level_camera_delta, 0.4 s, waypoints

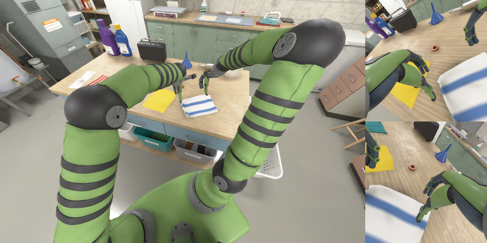R 147 534 666, -4 100 -6, -33 4 94, 65, tips 15 1 145, 23 81 144, 6 81 144. L -25 524 594, 6 100 -2, 30 -4 -95, 66, tips 15 -1 145, 23 -82 143, 6 -82 144. Camera 607, 0 80 60, 100 0 0

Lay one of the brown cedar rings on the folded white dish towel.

R434474550501500497501t500499500i500500500m500500500 L389436489502514503501t500501500i500501500m500500500
